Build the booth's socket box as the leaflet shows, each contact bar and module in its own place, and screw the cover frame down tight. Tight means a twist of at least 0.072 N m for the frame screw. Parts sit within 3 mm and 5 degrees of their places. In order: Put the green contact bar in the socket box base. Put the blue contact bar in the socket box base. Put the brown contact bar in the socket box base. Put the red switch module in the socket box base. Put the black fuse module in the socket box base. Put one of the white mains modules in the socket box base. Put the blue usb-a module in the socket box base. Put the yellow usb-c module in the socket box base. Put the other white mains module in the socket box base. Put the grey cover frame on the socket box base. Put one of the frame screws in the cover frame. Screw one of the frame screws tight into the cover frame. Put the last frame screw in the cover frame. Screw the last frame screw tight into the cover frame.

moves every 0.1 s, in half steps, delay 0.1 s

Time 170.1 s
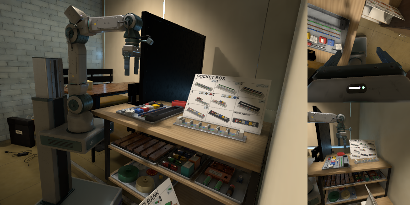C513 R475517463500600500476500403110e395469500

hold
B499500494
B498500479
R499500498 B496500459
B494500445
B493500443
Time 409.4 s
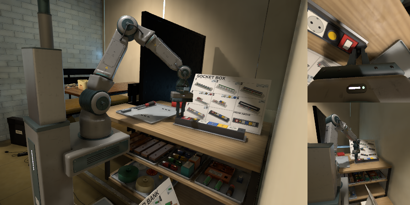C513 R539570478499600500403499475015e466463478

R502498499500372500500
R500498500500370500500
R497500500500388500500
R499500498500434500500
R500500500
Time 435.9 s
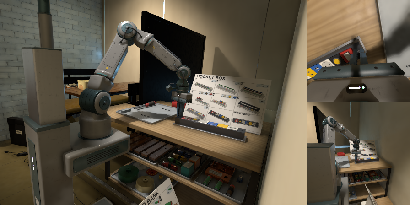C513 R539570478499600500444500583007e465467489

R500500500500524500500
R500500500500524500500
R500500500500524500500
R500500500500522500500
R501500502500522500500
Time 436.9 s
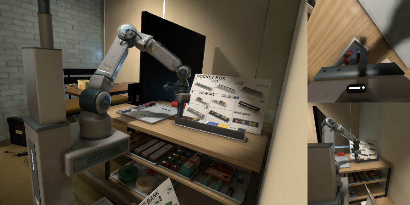C513 R539570478499600500479500598008e464469494

R500500500500524500500
R500500500500524500500
R500500500500524500500
R500500500500524500500
R499500498499522498500
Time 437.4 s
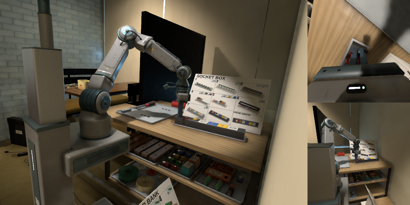C513 R539570478499600501501499600007e464470496

R499500498499518498500
R499500498500512500500
R500500500501510502500
R500500500500508500500
R500500500500506500500
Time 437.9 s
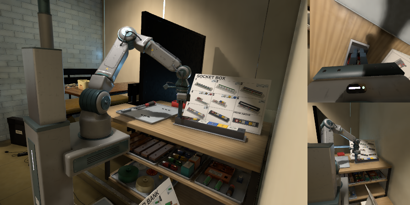C513 R539570478499600501514499599008e464471498

R500500500500504500500
hold
hold
R500500500500504500500
R500500500498518501500
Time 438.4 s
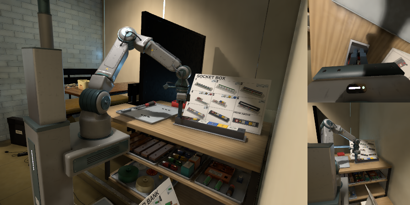C513 R539570478500600501517499599008e464471498

R499500498498530501500
R499500498500532500500
R500500500499526498500
R500500500500522500500
R500500500498520501500
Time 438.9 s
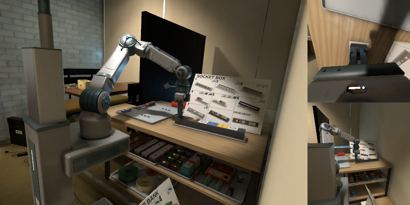C513 R539570478500600501536499593008e463479509

R500500500498518501500
R500500500497518500500
R500500500500516500500
R500502500500514500500
R500502500500512500500
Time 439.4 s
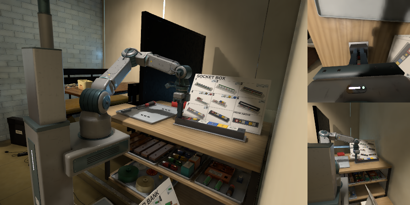C513 R539570478500600501552500586008e465495523

R500500500500510500500
R500500500500510500500
R500500500500510500500
R500502500498510501500
R500502500498510501500
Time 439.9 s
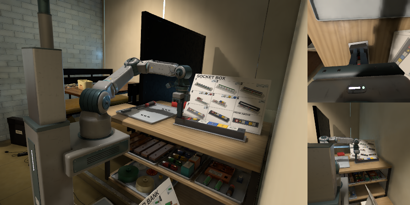C513 R539570479500600501559500581008e468510530

R500502500500510500500
R500500500500510500500
R500500500500510500500
hold
hold
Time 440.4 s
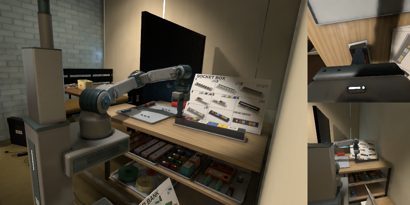C513 R539570479500600500566500575000e474530535

hold
R499500498
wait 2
R500500500
hold
R500500500500500500515
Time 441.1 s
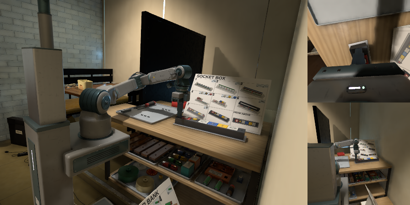C513 R539570479500600500566500575000e475533535

hold
hold
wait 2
R500500500500476500500
R502500499500430500500
R502500499500394500500
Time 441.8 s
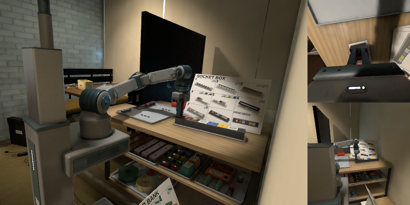C513 R539570479500600500566500575015e475532535

R502500499500380500500
R501500502500380500500
R500498500500404500500
R500498500500448500500
R502500499
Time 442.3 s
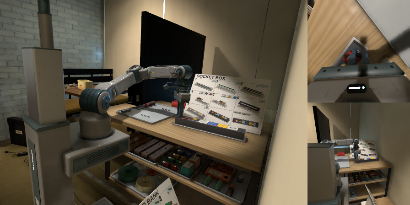C513 R539570479500600500475500597015e471520533

hold
hold
hold
R500500500500500500485
hold
hold
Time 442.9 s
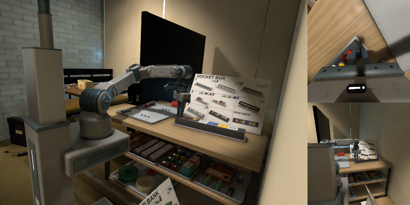C513 R539570479500600500468500595015e471520533

hold
hold
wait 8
R500500500500500500515
hold
hold
